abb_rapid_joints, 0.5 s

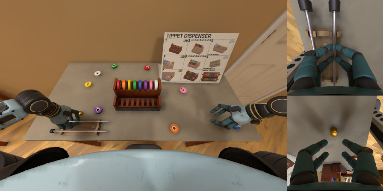R joints 106 123 -117 129 97 -73 -155, 284 -372 56, 15 39 -91, -94 35 0, 35, tips 19 -26 131, 19 25 131, -19 26 131, -19 -26 131. L joints 76 107 -99 137 76 -72 -148, 275 376 25, 0 0 -100, 100 0 0, 2, tips 19 7 130, 19 -11 131, -19 -11 131, -19 7 130. Torso joints 702. Base. Head 0 58. Camera 120 0 537, 53 0 -85, 0 -100 0
T_ROB_R: MoveAbsJ [105.8,123.3,-117.5,129.5,96.8,-73.2,-155.1], vmax, fine, tool0;
T_ROB_R: g_MoveTo 34.7;
T_ROB_R: Set_thumb [18.6,-25.5,130.7];
T_ROB_R: Set_index [18.6,25.4,131.2];
T_ROB_R: Set_middle [-18.6,25.6,131.2];
T_ROB_R: Set_ring [-18.6,-25.7,131.0];
T_ROB_L: MoveAbsJ [76.0,106.8,-99.4,137.0,76.0,-71.6,-147.7], vmax, fine, tool0;
T_ROB_L: g_MoveTo 2.0;
T_ROB_L: Set_thumb [18.6,7.2,130.2];
T_ROB_L: Set_index [18.6,-11.0,130.6];
T_ROB_L: Set_middle [-18.6,-11.0,130.8];
T_ROB_L: Set_ring [-18.6,7.3,130.3];
Set_torso [701.8];
Set_base [0.0,0.0,0.0];
Set_head [0.1,58.1];

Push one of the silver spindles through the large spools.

T_ROB_R: g_MoveTo 35.3;
T_ROB_R: Set_thumb [18.5,-25.6,130.7];
T_ROB_R: Set_index [18.6,25.7,131.3];
T_ROB_R: Set_middle [-18.6,25.4,131.1];
T_ROB_R: Set_ring [-18.6,-25.4,131.5];
T_ROB_L: MoveAbsJ [76.4,107.5,-98.4,137.6,77.0,-72.7,-148.1], vmax, fine, tool0;
T_ROB_L: g_MoveTo 0.0;
T_ROB_L: Set_thumb [18.6,-19.3,113.4];
T_ROB_L: Set_index [18.6,28.2,101.5];
T_ROB_L: Set_middle [-18.6,27.5,102.0];
T_ROB_L: Set_ring [-18.6,-29.4,101.6];
Set_base [-0.1,-0.1,0.0];
